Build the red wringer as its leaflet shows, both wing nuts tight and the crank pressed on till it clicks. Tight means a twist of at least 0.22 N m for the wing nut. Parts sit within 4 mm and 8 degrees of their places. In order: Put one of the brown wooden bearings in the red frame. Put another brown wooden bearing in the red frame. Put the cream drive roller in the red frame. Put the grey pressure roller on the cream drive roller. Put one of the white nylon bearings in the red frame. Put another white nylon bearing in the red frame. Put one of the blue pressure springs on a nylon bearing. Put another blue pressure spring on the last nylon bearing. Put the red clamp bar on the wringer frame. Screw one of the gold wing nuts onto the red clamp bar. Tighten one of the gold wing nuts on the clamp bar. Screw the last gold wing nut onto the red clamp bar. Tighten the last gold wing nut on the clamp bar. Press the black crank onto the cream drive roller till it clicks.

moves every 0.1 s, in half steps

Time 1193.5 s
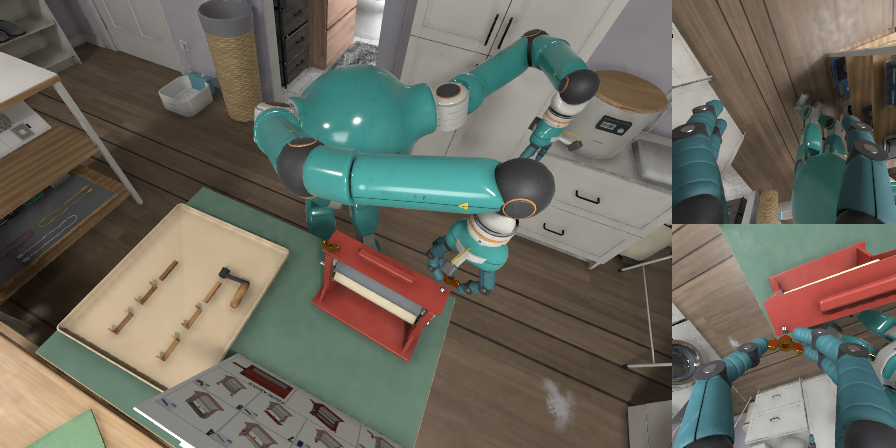C554 R558626314500600500431500572031t500475646i512517645m488528647e492590342 L637650415500600500425500434126t500575645i512426647m488426647e645605488

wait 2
R500500500
R500504500
R501508498502500501500
R499510497
R499510497
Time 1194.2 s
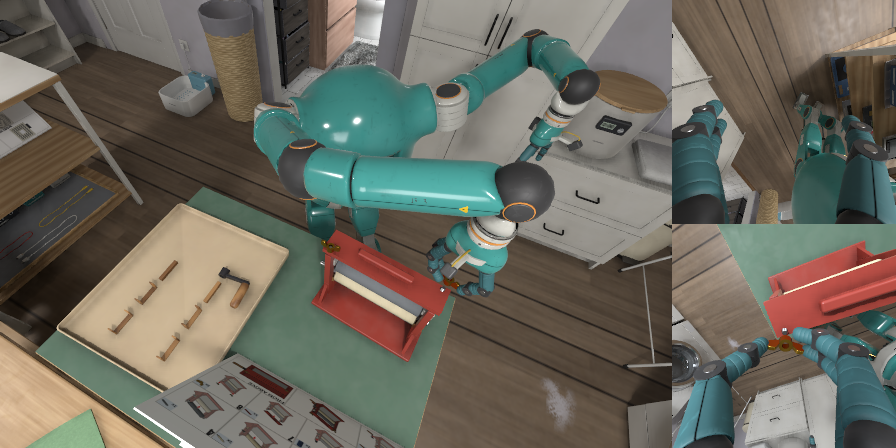C554 R558628314499600500431499572031t500475646i512517645m488528647e492591342 L637650415500600500425500434126t500575645i512426647m488426647e645605488

R499510497
R501510498502500501500
R501510498
R500510500
R500510500
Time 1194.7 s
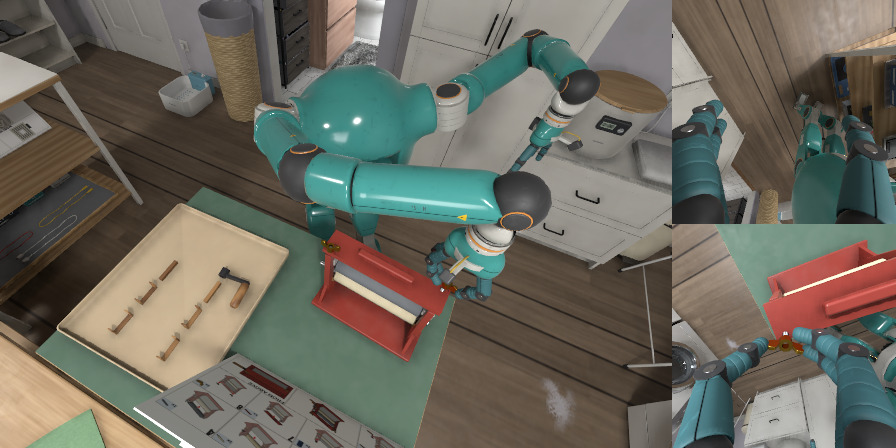C554 R558630313499600501431498572031t500475646i512517645m488528647e492593341 L637650415500600500425500434126t500575645i512426647m488426647e645605488

R500506500
hold
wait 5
R500502500
R500502500499500502500
R500502500
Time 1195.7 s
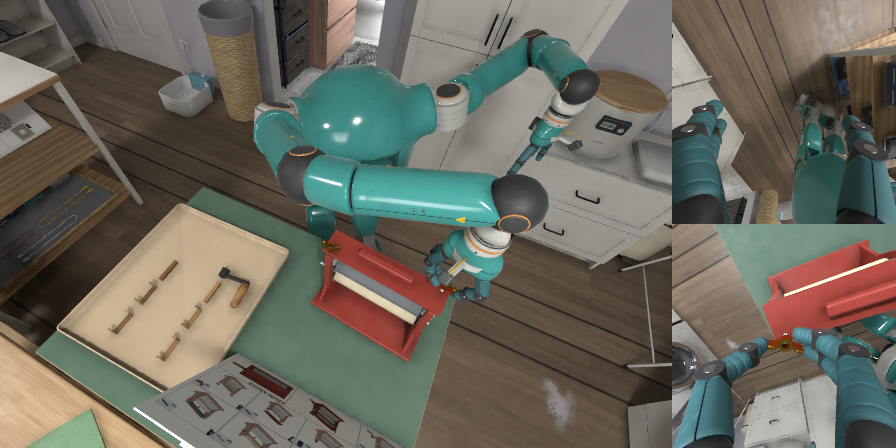C554 R558632313499600501431498572031t500475646i512517645m488528647e492593341 L637650415500600500425500434126t500575645i512426647m488426647e645605488

R500502500
hold
R498502499
R500504500t500509498
hold
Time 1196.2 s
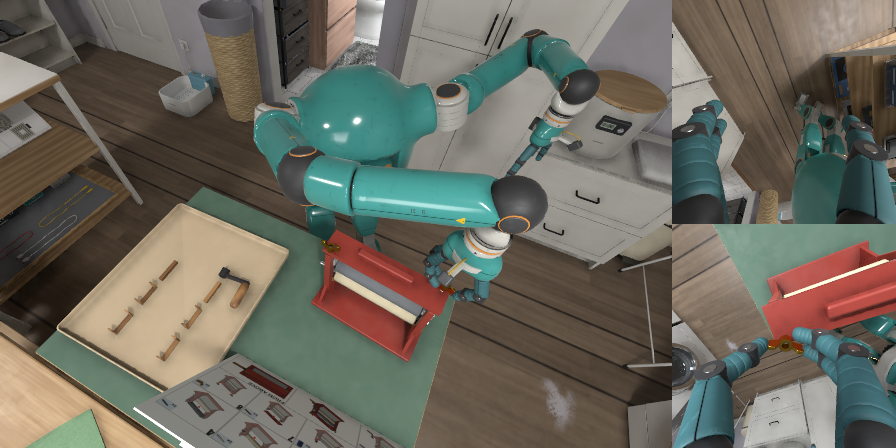C554 R558632313498600501431498572031t500475646i512517645m488528647e492594340 L637650415500600500425500434126t500575645i512426647m488426647e645605488

R500502500
R500502500
R500504500
hold
R500502500
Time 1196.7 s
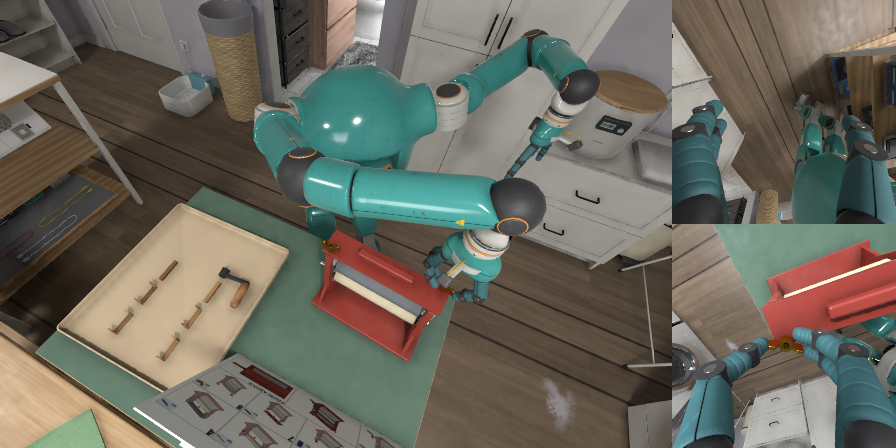C554 R558633313498600501431498572031t500475646i512517645m488528647e492594340 L637650415500600500425500434126t500575645i512426647m488426647e645605488

R500502500
R500502500
R500502500
R500504500
hold
R500500500
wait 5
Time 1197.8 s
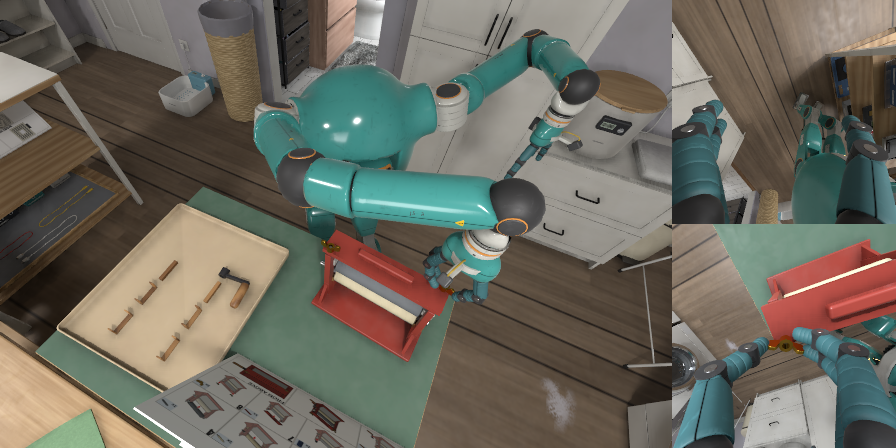C554 R558633313498600501431498572031t500475646i512517645m488528647e492594340 L637650415500600500425500434126t500575645i512426647m488426647e645605488

R500500500500504500500
R498500499500520500500
R497502501500534500500
R497502501500538500500
R497502501500538500500
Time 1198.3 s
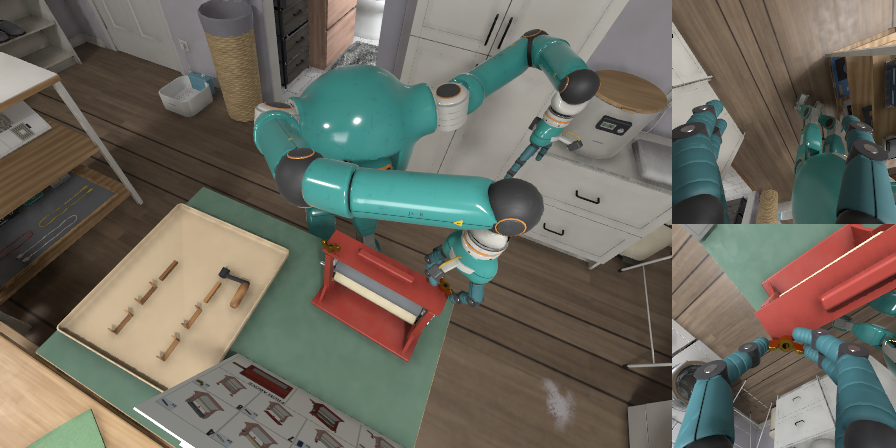C554 R557634314499600501450499587031t500475646i512517645m488528647e491594340 L637650415500600500425500434126t500575645i512426647m488426647e645605488

R497502501500538500500
R497502501500538500500
R499502502500538500500
R499502502499538502500
R499502502500538500500
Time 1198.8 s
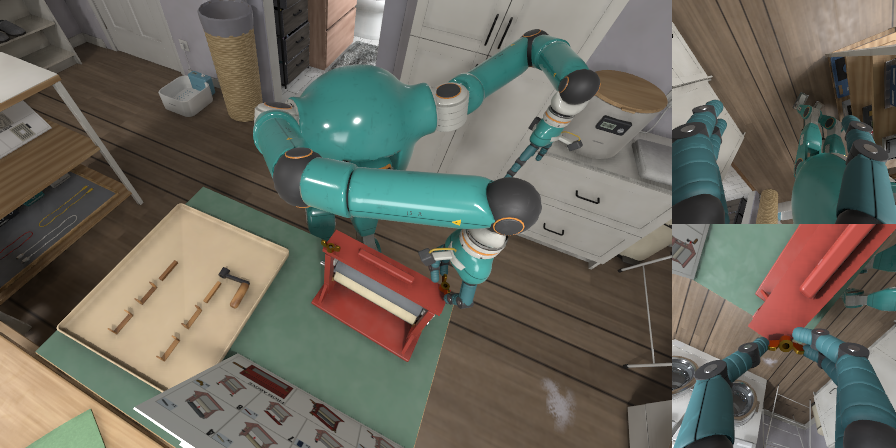C554 R557634314499600501484499599031t500475646i512517645m488528647e490594340 L637650415500600500425500434126t500575645i512426647m488426647e645605488

R499500502500538500500
R497500501500538500500
R499502502500536500500
R499502502500538500500
R499500502500538500500
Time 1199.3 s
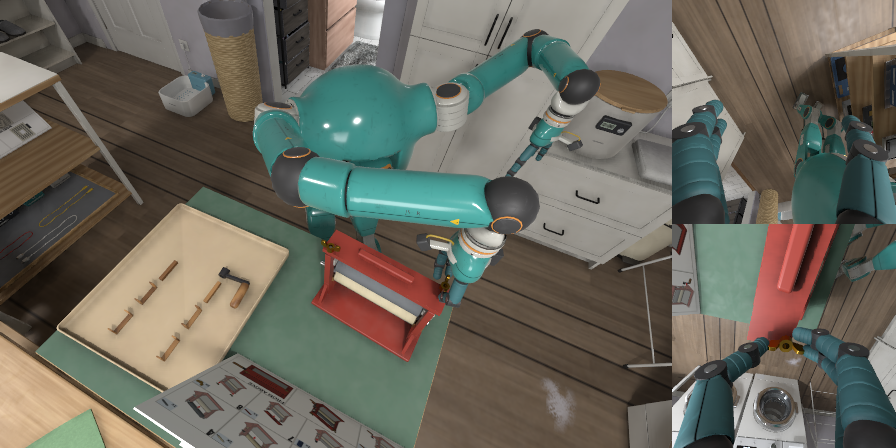C554 R557634315499600501521499598031t500475646i512517645m488528647e490594340 L637650415500600500425500434126t500575645i512426647m488426647e645605488

R499500502500538500500
R499502502500538500500
R499502502500538500500
R499500502500538500500
R500502500500538500500
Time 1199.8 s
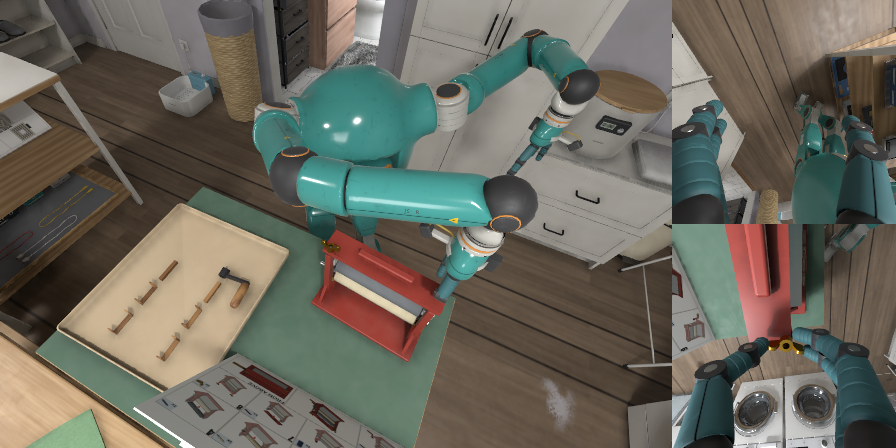C554 R557634315500600501554499584030t500475646i512517645m488528647e489593340 L637650415500600500425500434126t500575645i512426647m488426647e645605488

R500502500500538500500
R499500502500538500500
R499502502500538500500
R500502500500536500500
R500502500500536500500
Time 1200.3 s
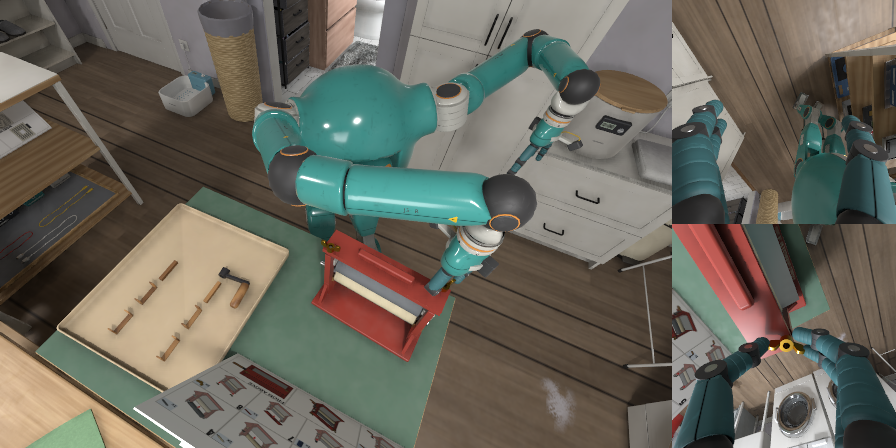C554 R557634315501600501580499560030t500475646i512517645m488528647e489593340 L637650415500600500425500434126t500575645i512426647m488426647e645605488

R501502503500538500500
R501502503500538500500
R500502500500538500500
R500500500500538500500
R502502501500538500500
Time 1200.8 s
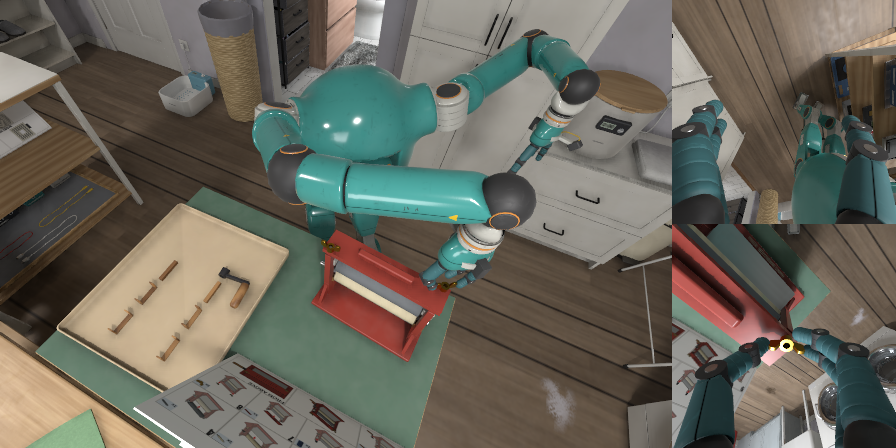C554 R558634316501600501596499527030t500476646i512517645m488529647e488592340 L637650415500600500425500434126t500575645i512426647m488426647e645605488

R502502501500538500500
R502502501500538500500
R502502501500538500500
R502500501500538500500
R500500500500536500500
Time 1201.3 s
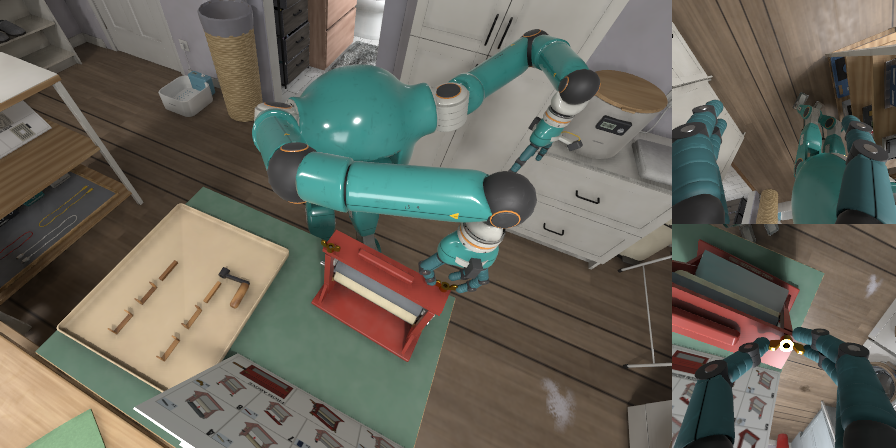C554 R558634316501600500600499491030t500476646i512517645m488528647e488592340 L637650415500600500425500434126t500575645i512426647m488426647e645605488

R500502500501538498500
R500502500500532500500
R500502500500516500500
R500502500500504500500
hold
hold
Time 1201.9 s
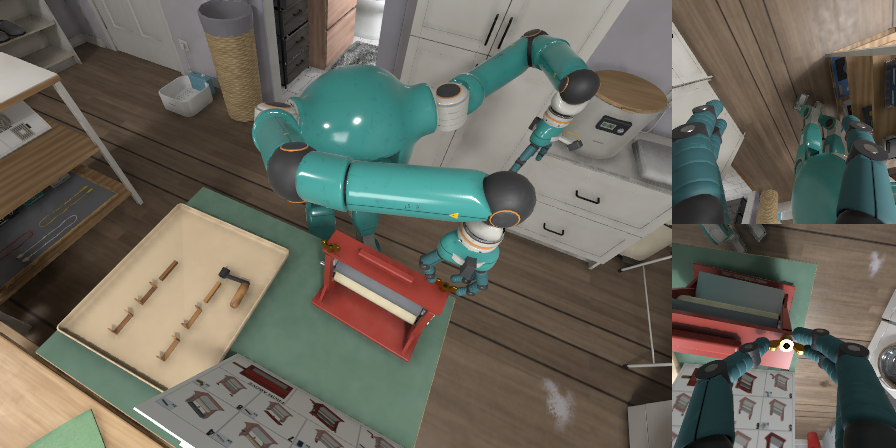C554 R558634316502600500596498473030t500476646i512517645m488529647e488591340 L637650415500600500425500434126t500575645i512426647m488426647e645605488

R500500500500506500500
R500502500500520500500
R501502498500532500500
R503500499500538500500
R503502499500540500500
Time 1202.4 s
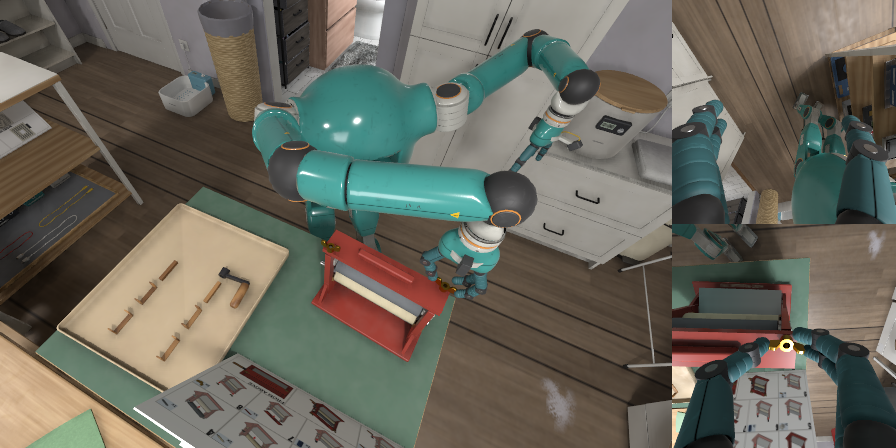C554 R559634316501600500588499453030t500476646i512517645m488529647e489591340 L637650415500600500425500434126t500575645i512426647m488426647e645605488

R501502498500538500500
R501500498500538500500
R501502498500538500500
R501502498500538500500
R501502498500538500500
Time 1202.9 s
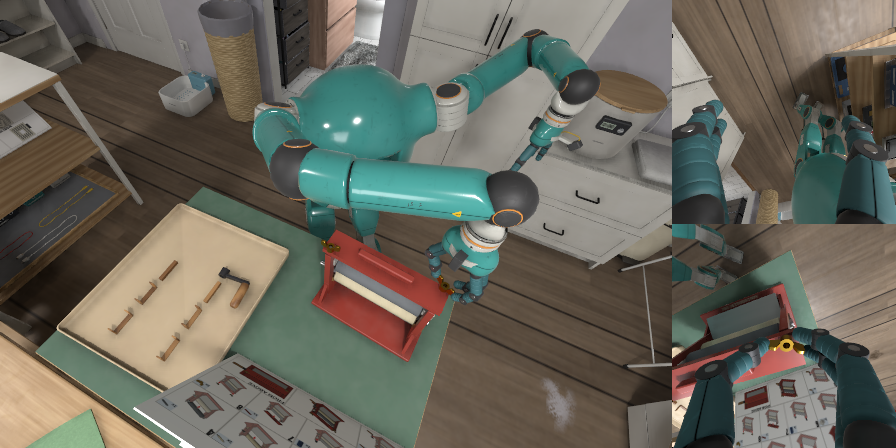C554 R559634316501600499566499425030t500476646i512517645m488529647e489591341 L637650415500600500425500434126t500575645i512426647m488426647e645605488

R501502498500538500500
R501502498500538500500
R501502498500538500500
R501500498500536500500
R501500498500536500500
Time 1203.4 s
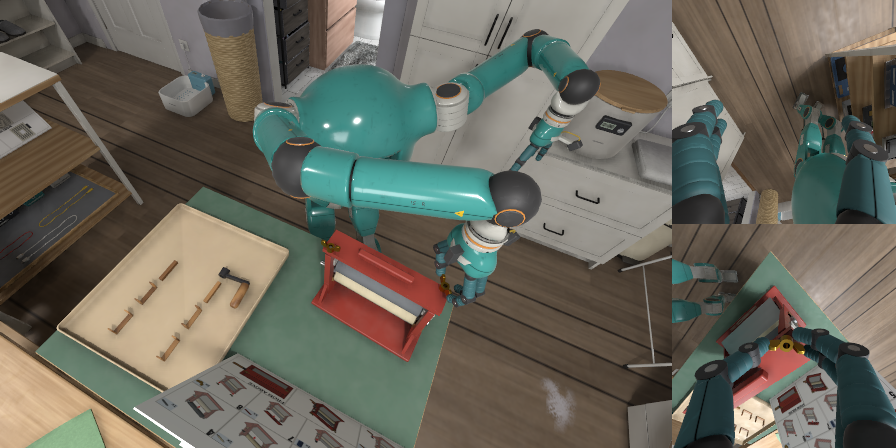C554 R559634315501600499535499406030t500476646i512517645m488529647e490590341 L637650415500600500425500434126t500575645i512426647m488426647e645605488

R501502498500538500500
R499502497500538500500
R499500497500538500500
R499502497500538500500
R499502497500538500500
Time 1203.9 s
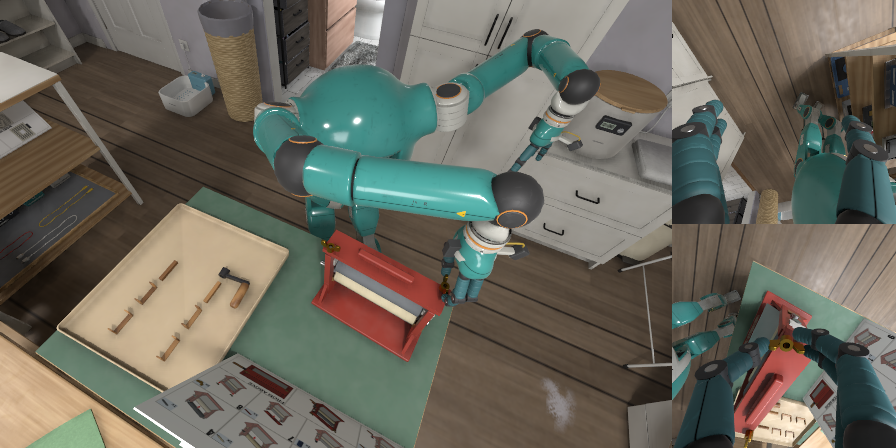C554 R560634315500600499499499400030t500476646i512517645m488528647e491590342 L637650415500600500425500434126t500575645i512426647m488426647e645605488

R499500497500538500500
R499502497500538500500
R499502497500538500500
R499502497500538500500
R499502497500538500500
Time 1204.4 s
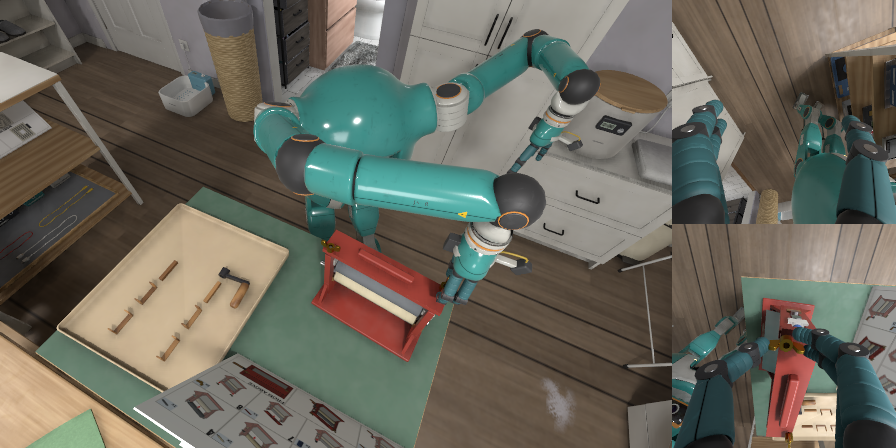C554 R560634314500600499463499407030t500475646i512517645m488528647e492589342 L637650415500600500425500434126t500575645i512426647m488426647e645605488

R499502497500538500500
R499502497500538500500
R499502497500536500500
R499500497500536500500
R498502499500538500500
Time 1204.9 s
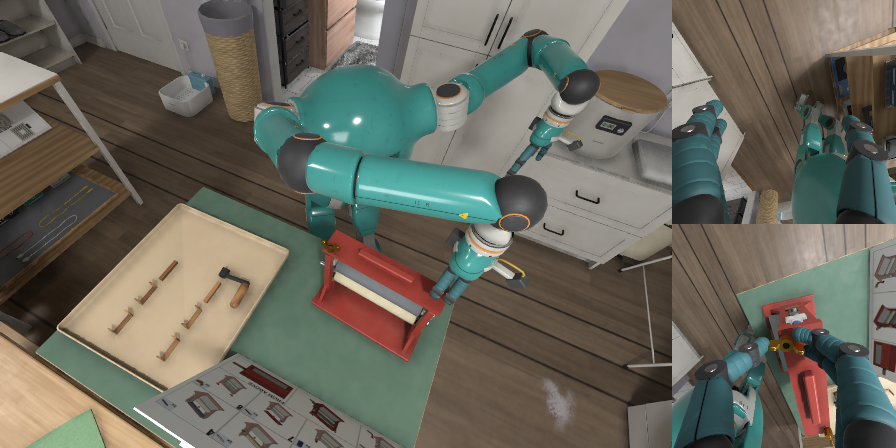C554 R560634314499600499433499426030t500475646i512517645m488528647e492589343 L637650415500600500425500434126t500575645i512426647m488426647e645605488

R498502499500538500500
R499500497500538500500
R498500499500538500500
R498502499500538500500
R497502498500536500500
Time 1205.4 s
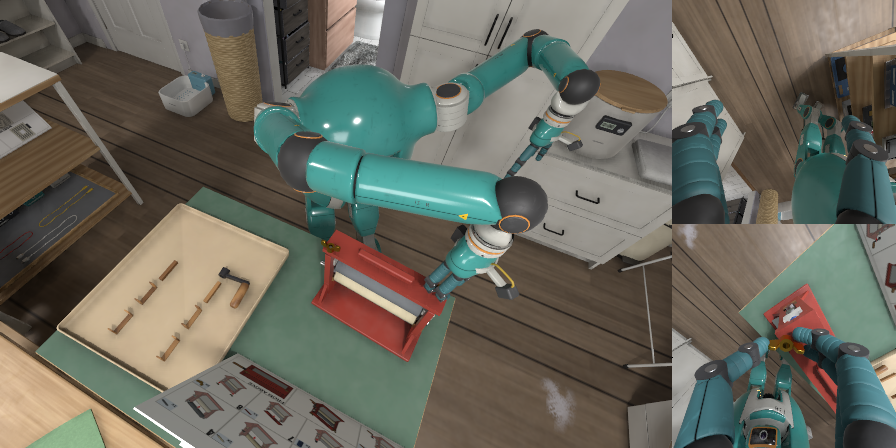C554 R559634314499600499411499455030t500475646i512517645m488528647e493588343 L637650415500600500425500434126t500575645i512426647m488426647e645605488

R498500499500536500500
R498500499500532500500
R498502499500518500500
hold
hold
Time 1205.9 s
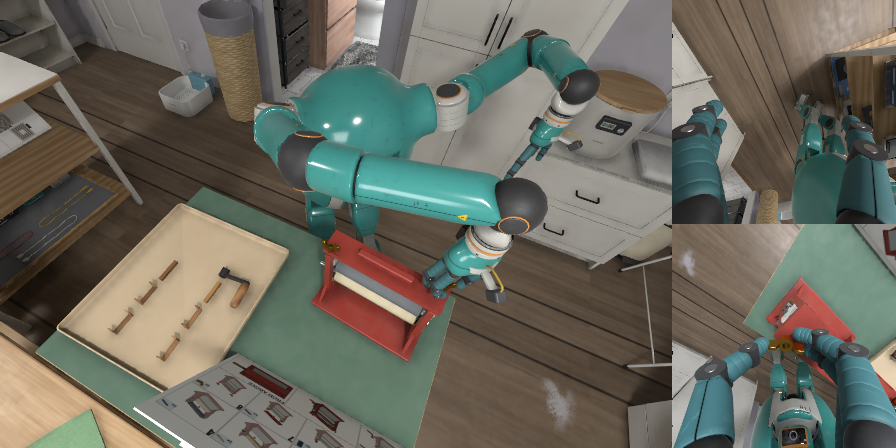C554 R559634313499600500403499475032t500474646i512517645m488529647e492588343 L637650415500600500425500434126t500575645i512426647m488426647e645605488

Rt500507498m500489497
Rt500503499m500495499
Rt500499500i500501500m500501500
Rt500498500i500502500m500502500
Rt500497500i500504500m500503500
R500500500t500496500i500505500m500504500
Rt500490500i500514501m500510500
Ri500514502m500507500
Rm500503499
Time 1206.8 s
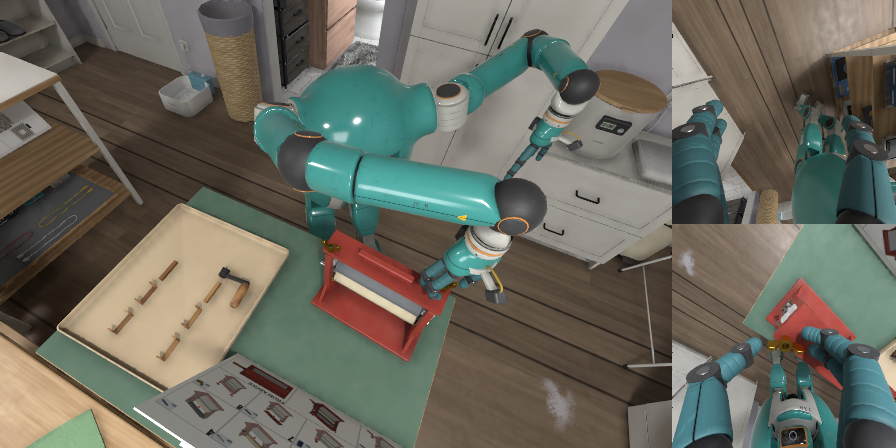C554 R559634313499600500403499475051t500465646i512529646m488537647e492588343 L637650415500600500425500434126t500575645i512426647m488426647e645605488

Ri500506501m500499500
Ri500503500
hold
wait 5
R501502503
R499506504
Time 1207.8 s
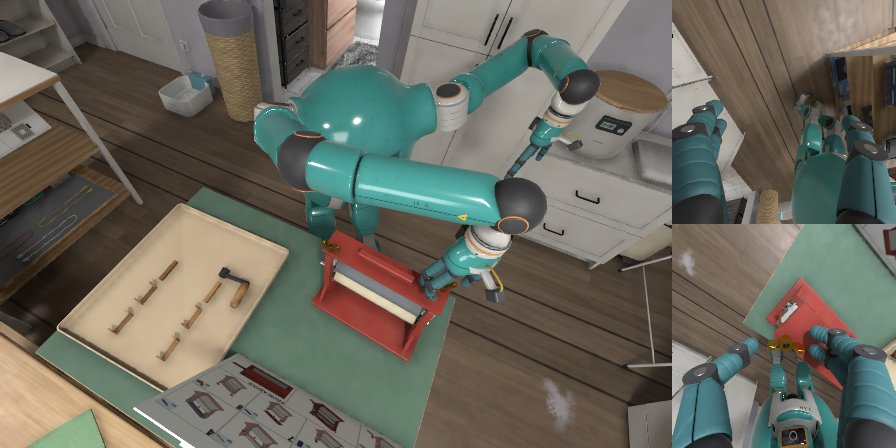C554 R559634314499600500403499475056t500463646i512536647m488536647e492588343 L637650415500600500425500434126t500575645i512426647m488426647e645605488

R499508504
R499506504501502498500
hold
hold
R499500502500458500500
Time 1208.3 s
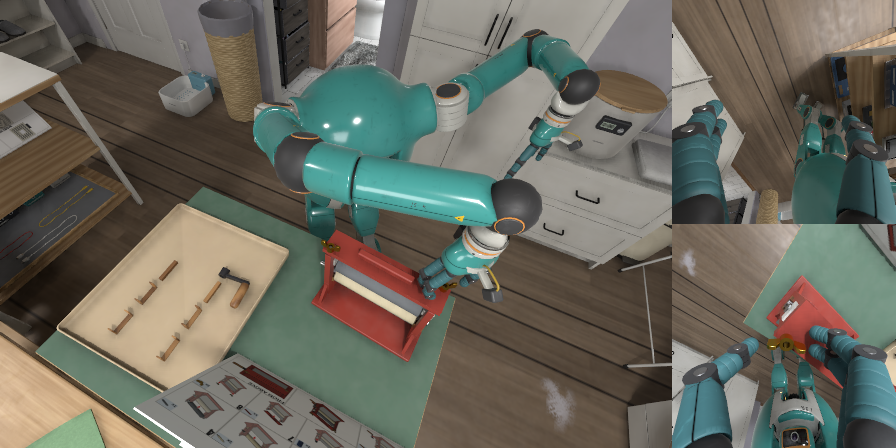C554 R559635315500600500404500472056t500463646i512536647m488536647e491588343 L637650415500600500425500434126t500575645i512426647m488426647e645605488

R499500502500416500500e498506496
R499500502500400500500
R499500502500400500500
R499500502500400500500
R499500502500400500500e498506496
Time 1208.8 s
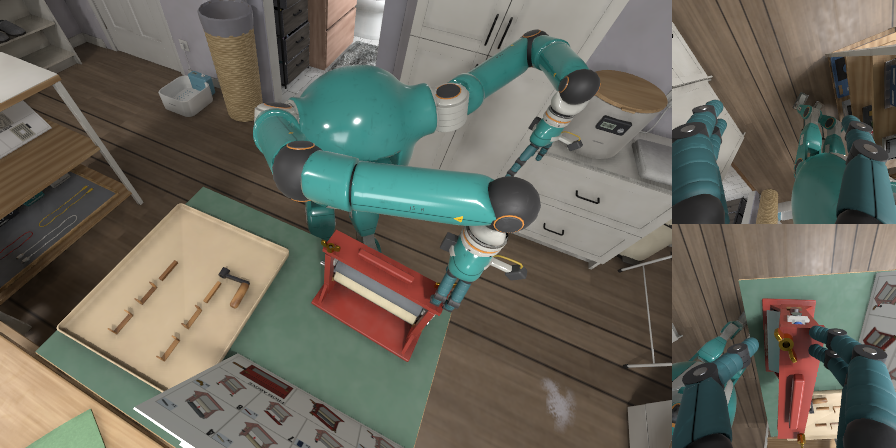C554 R559635315500600500466500406056t500463646i512536647m488536647e490591341 L637650415500600500425500434126t500575645i512426647m488426647e645605488

R497500501500400500500
R497500501500402500500
R497502501502402501500
R498500499502400501500e499506497
R498500499500400500500
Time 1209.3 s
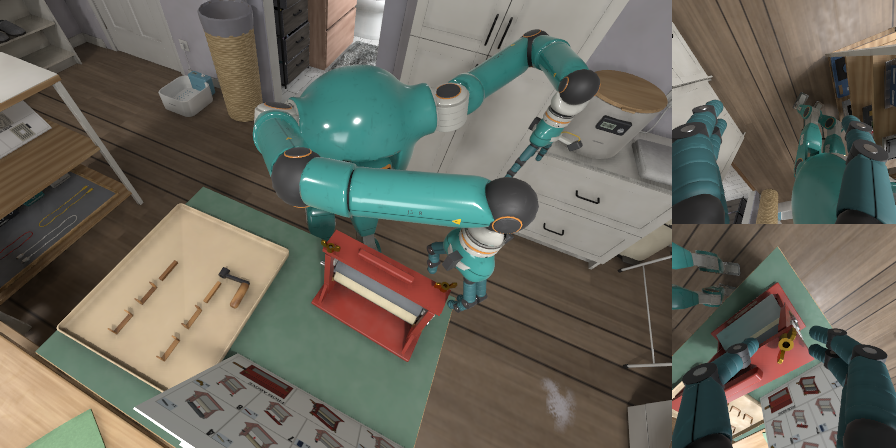C554 R558635315500600500556500417056t500463646i512536647m488536647e490594340 L637650415500600500425500434126t500575645i512426647m488426647e645605488

R497500498500400500500
R497500498500400500500
R498502499500400500500e502504497
R501500498500400500500
R499498497500400500500
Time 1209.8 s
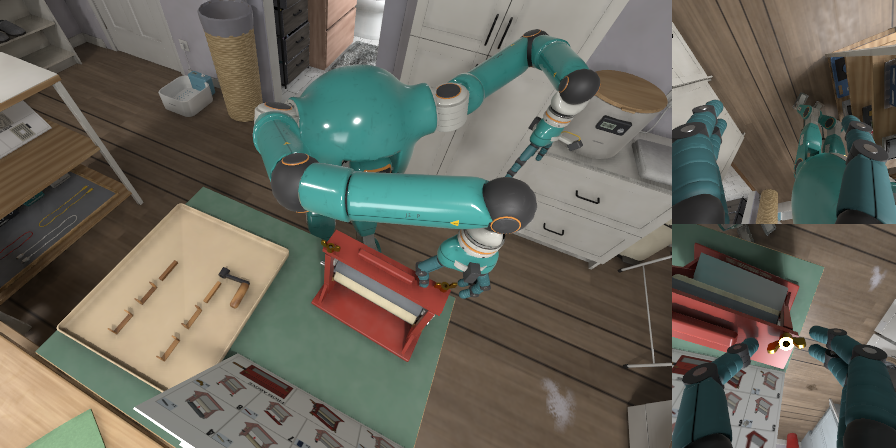C554 R558635314500600500600500497056t500463646i512536647m488536647e490596339 L637650415500600500425500434126t500575645i512426647m488426647e645605488

R499502497501400503500
R499502497499400502500e504508498
R501500498500400500500
R501498498500400500500
R503500499502400501500e506500502
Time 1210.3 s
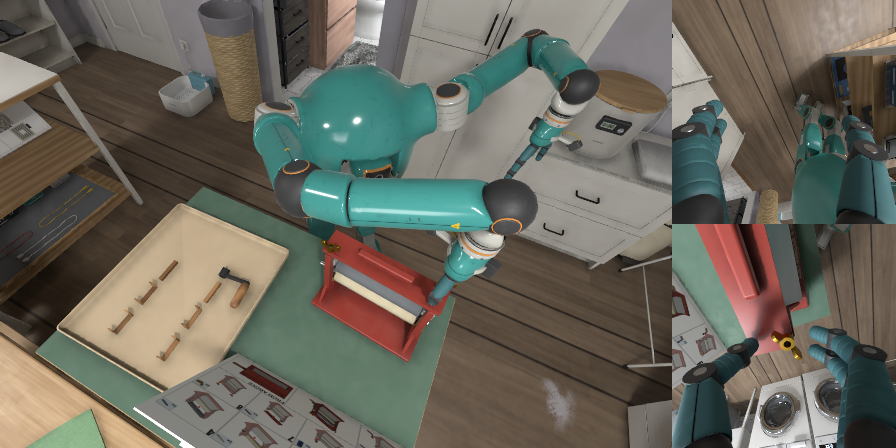C554 R558635314500600500561500579056t500463646i512536647m488536647e491599338 L637650415500600500425500434126t500575645i512426647m488426647e645605488

R504500498502400501500
R503500499500400500500e502498501
R503500499500408500500e497490505
R501500498500442500500
R500500500500480500500
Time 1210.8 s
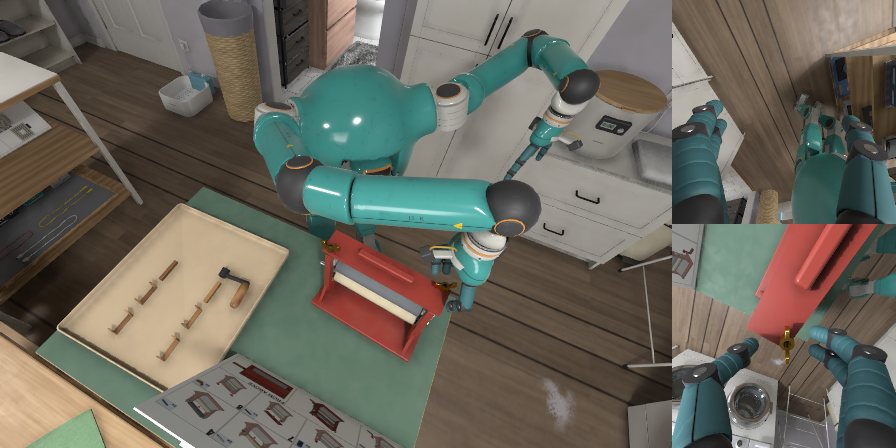C554 R559635314499600500492500600056t500463646i512536647m488536647e491597339 L637650415500600500425500434126t500575645i512426647m488426647e645605488

hold
hold
Rt500505500i500496500m500495500
Ri500495500
Rt500506500i500495500m500495500
Rt500506500i500495500m500494500
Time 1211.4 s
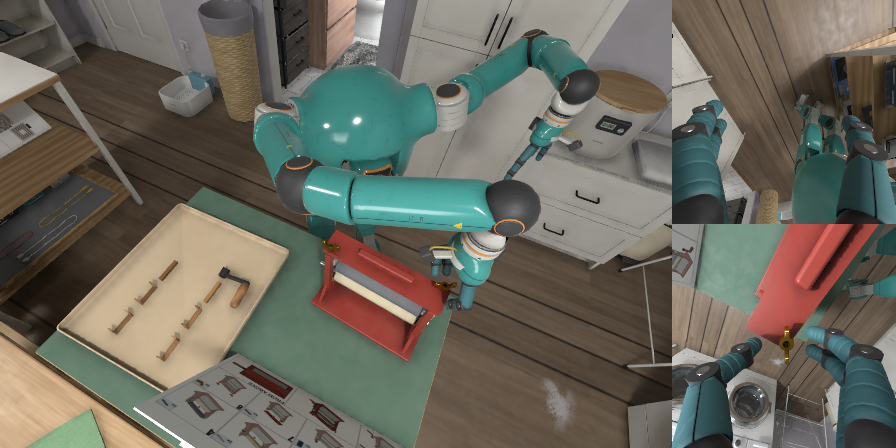C554 R559635314499600500492500600047t500467646i512532647m488532647e491597339 L637650415500600500425500434126t500575645i512426647m488426647e645605488

Rt500506500i500495500m500494500
Rt500506500i500495500m500494500
Rt500506500i500495500m500494500
Rt500506500i500495500m500494500
Rt500506500i500495500m500494500
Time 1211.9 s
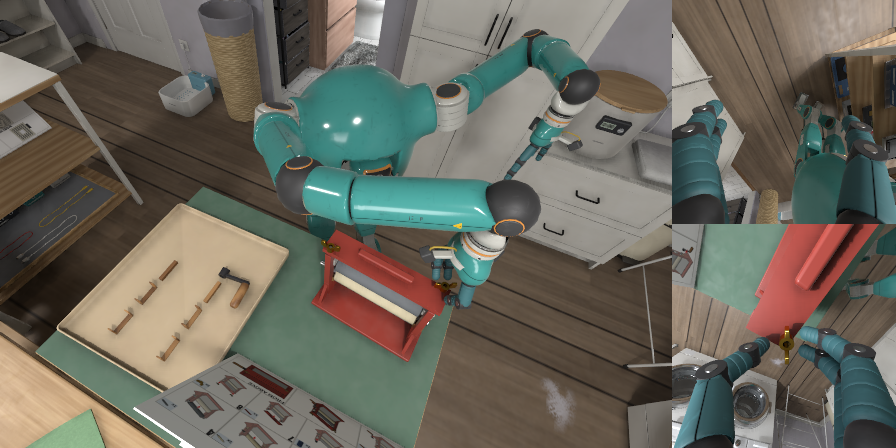C554 R559635314499600500492500600030t500476646i512525647m488523647e491597339 L637650415500600500425500434126t500575645i512426647m488426647e645605488

Rt500506500i500495500m500494500
Rt500506500i500495500m500494500
Rt500506500i500495500m500494500
Rt500506500i500495500m500494500
Rt500506500i500495500m500494500
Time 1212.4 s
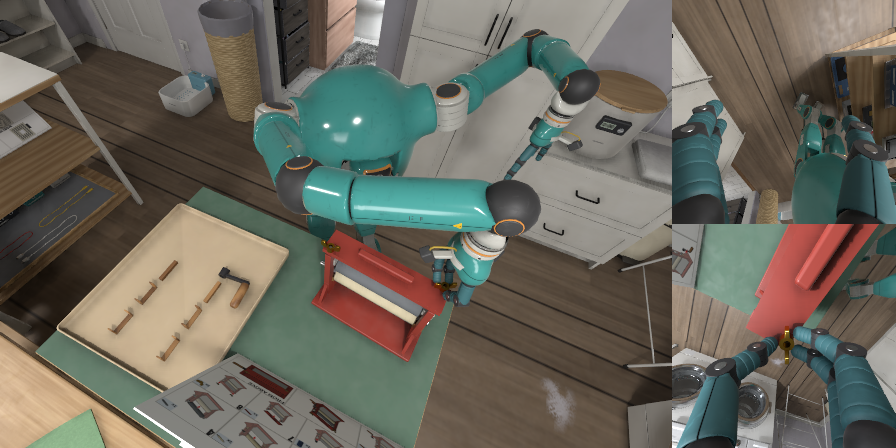C554 R559635314499600500492500600014t500485646i512517647m488515647e491597339 L637650415500600500425500434126t500575645i512426647m488426647e645605488

Rt500506500i500495500m500494500
Rt500501499i500495500m500499499
Ri500495500
Rt500507497i500497499m500493498
Rt500517493i500491496m500487495
Rt500521491i500488494m500484494
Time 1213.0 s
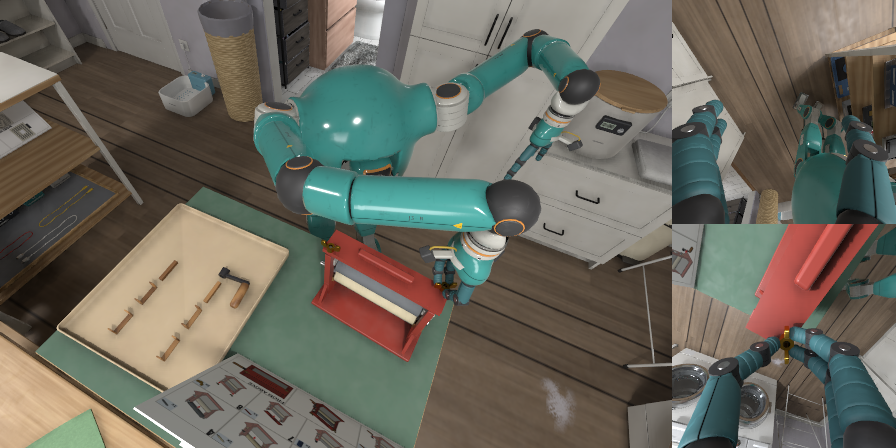C554 R559635314499600500492500600007t500488646i512513647m488512647e491597339 L637650415500600500425500434126t500575645i512426647m488426647e645605488

Rt500519491
hold
hold
R497500501500540500500t500520490i500486494m500484493
R497500501500582500500t500522489i500484493m500482492
R496500502500598500500t500518492i500488495m500485494e493488503
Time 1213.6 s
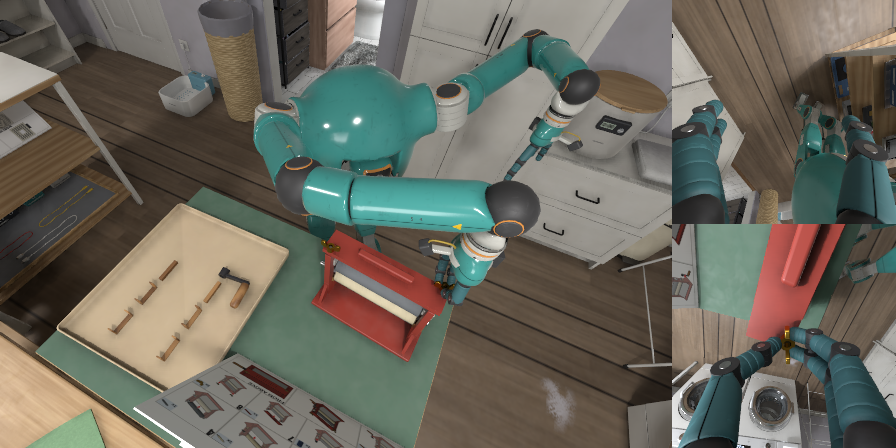C554 R558635314499600500522500598005t500489646i512512646m488512647e491597338 L637650415500600500425500434126t500575645i512426647m488426647e645605488

R496498502500598500500
R498500503500598500500t500519491i500487495m500484494
R498500503500598500500t500521489i500485493m500482492
R499500504499598502500t500518492i500488495m500485494
R501500503499598502500t500520490i500486494m500483493e498486506
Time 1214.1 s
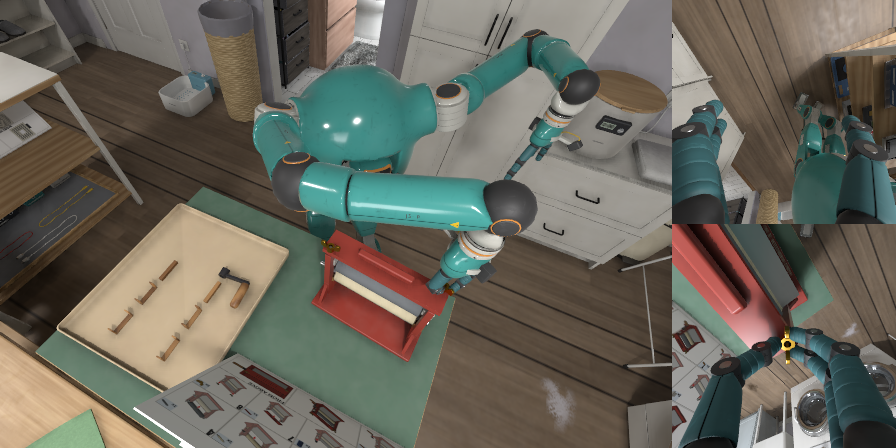C554 R558635314499600500591501541006t500489646i512512646m488512647e490595339 L637650415500600500425500434126t500575645i512426647m488426647e645605488

R501498503498598499500t500518492i500488495m500485494
R501498503498600499500
R501498503500598500500
R503500502501598498500e502488504
R503500502500598500500
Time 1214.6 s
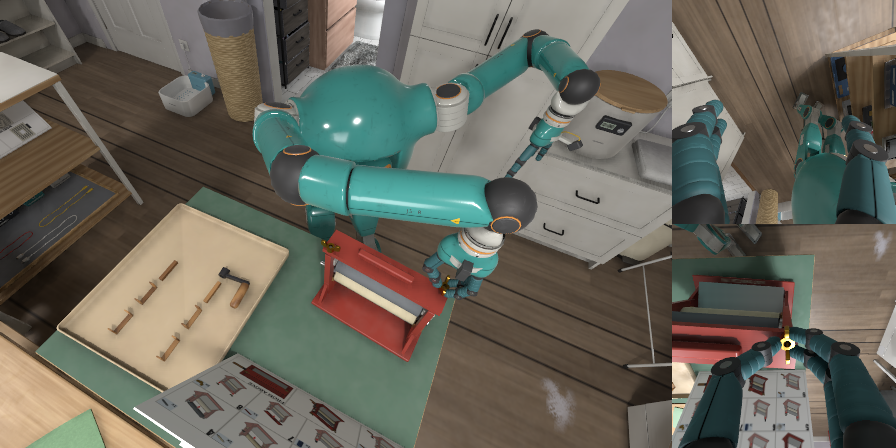C554 R558635315500600500587500451006t500489646i512512646m488512647e489592340 L637650415500600500425500434126t500575645i512426647m488426647e645605488

R503500502498598499500t500519490i500487494m500484493
R504500501498598499500t500518491i500488495m500485494e500486507 Le498500499
R503498499500598500500t500519490i500487494m500484493
R503498499500600500500t500521489i500486494m500482492
R504498498498592499500t500523488i500484493m500481491
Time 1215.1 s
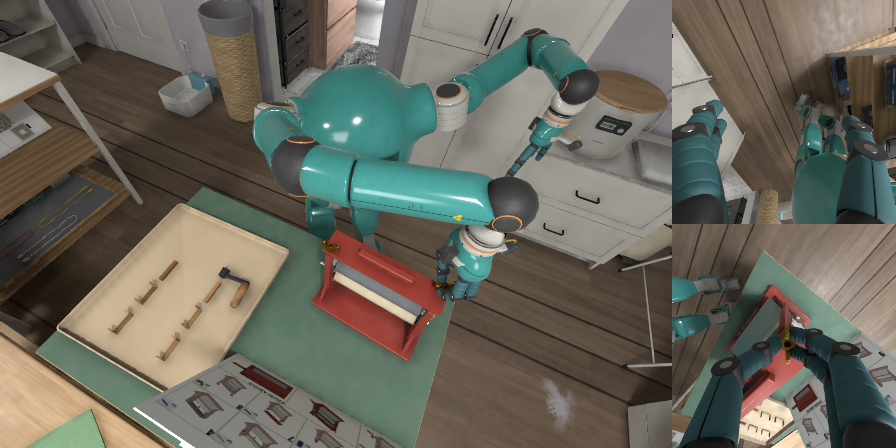C554 R558635315499600500513500401005t500489646i512512646m488512647e490589342 L637650415500600500425500434126t500575645i512426647m488426647e645604488

R501498498498556499500t500518492i500488495m500485494
R501498498500520500500t500520490i500487494m500483493
R501498498500504500500t500522488i500485493m500481491
Rt500520490i500487494m500483493
Rt500516492i500489495m500486494
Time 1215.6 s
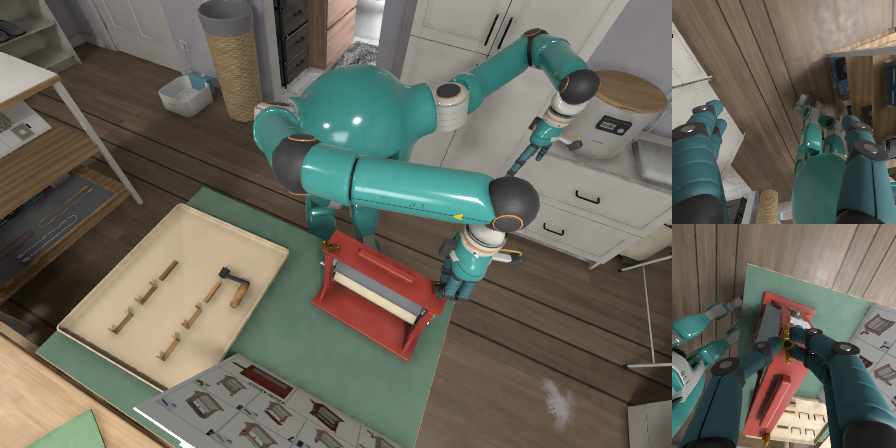C554 R558635315499600500487500401005t500489646i512512646m488512647e490589342 L637650415500600500425500434126t500575645i512426647m488426647e645604488

Rt500505498i500496499m500495499
Rt500499500i500501500m500501500
Rt500498500i500502500m500502500
Rt500497500i500503500m500503500
Rt500497500i500504500m500504500
Rt500487499i500512500m500512499
Rt500481499i500519500m500518499
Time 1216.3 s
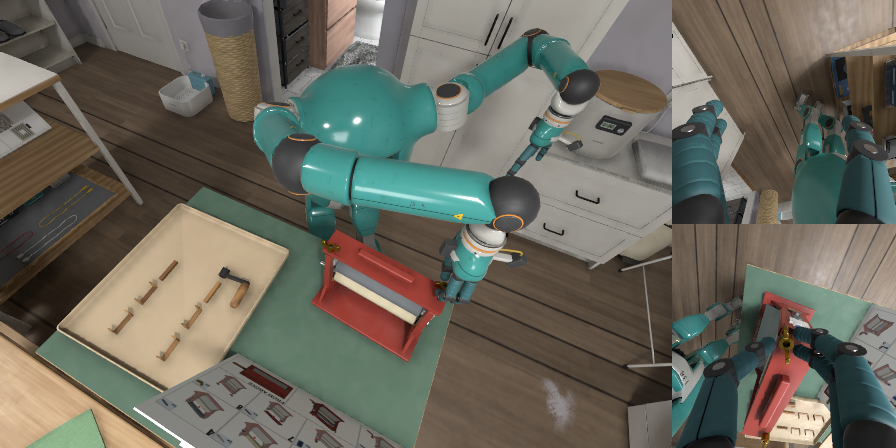C554 R559635315500600499488499401025t500479646i512521647m488520647e490589342 L637650415500600500425500434126t500575645i512426647m488426647e645604488

Rt500482499i500517500m500517499
Ri500510500
Rt500496500m500505500
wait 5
R500502500
Re499492504
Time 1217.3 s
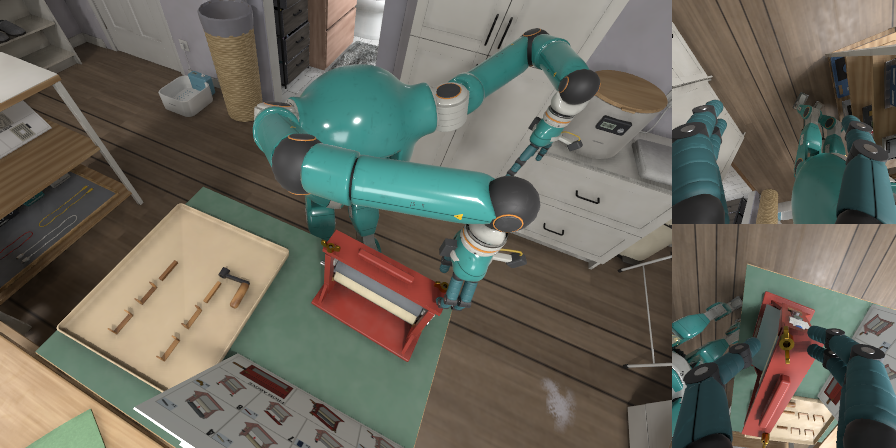C554 R559635315499600500488499401052t500465646i512534647m488534647e490589342 L637650415500600500425500434126t500575645i512426647m488426647e645604488

hold
hold
hold
hold
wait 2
R498500499500456500500
